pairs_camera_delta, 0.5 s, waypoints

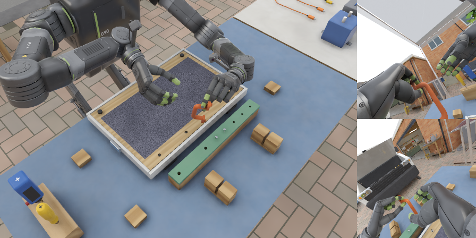R -12 -88 855, 91 36 21, -18 80 -58, 42, tips 15 19 124, 21 75 125, 4 75 126, -13 76 121, -28 77 109. L 77 -39 843, -56 82 -10, 16 23 96, 4, tips 15 -33 124, 16 -58 125, 7 -44 63, -10 -43 56, -22 -42 51. Base. Camera 904, 0 -60 -80

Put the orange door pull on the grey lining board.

R: position x=+39 y=+0 z=+6 rotation rx=+0.8 ry=+4.2 rz=-0.5 grip=-1 thumb thumb_x=+0 thumb_y=+0 thumb_z=+0 middle middle_x=+0 middle_y=+0 middle_z=+0 ring ring_x=+0 ring_y=+0 ring_z=+0 little little_x=+0 little_y=+0 little_z=+0 | L: position x=+34 y=-43 z=-13 rotation rx=-1.4 ry=-8.4 rz=+12.0 grip=-4 thumb thumb_x=+1 thumb_y=-8 thumb_z=-2 index index_x=+1 index_y=+7 index_z=-2 middle middle_x=+0 middle_y=+0 middle_z=+0 ring ring_x=+0 ring_y=+0 ring_z=+0 little little_x=+0 little_y=+0 little_z=+0 | base forward=+0 left=+0 turn_left=+0.0
